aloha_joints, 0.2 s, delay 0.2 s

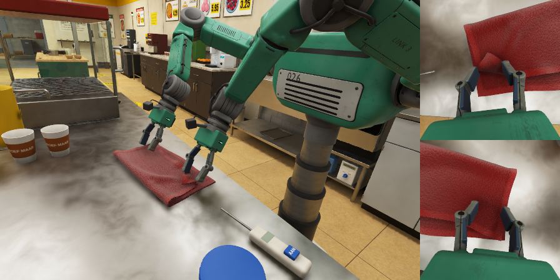R joints 117 37 37 114 -129 -34 84, 562 -238 912, 53 17 -83, 30 -96 0, 45. L joints 118 -13 47 102 -100 -59 134, 485 -14 913, 53 16 -83, 30 -95 0, 46. Torso joints 341. Base. Camera 696 468 1248, -43 -81 -40, -89 44 6
[2.066, -0.227, 0.825, 1.777, -1.745, -1.024, 2.332, 0.40, 2.050, 0.637, 0.642, 1.996, -2.252, -0.595, 1.460, 0.39, 0.341, 0.000, 0.000, 0.000]

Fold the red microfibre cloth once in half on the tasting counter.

[2.089, -0.205, 0.909, 1.850, -1.661, -1.028, 2.325, 0.40, 2.168, 0.663, 0.563, 2.128, -2.111, -0.621, 1.387, 0.39, 0.342, 0.000, 0.000, 0.000]
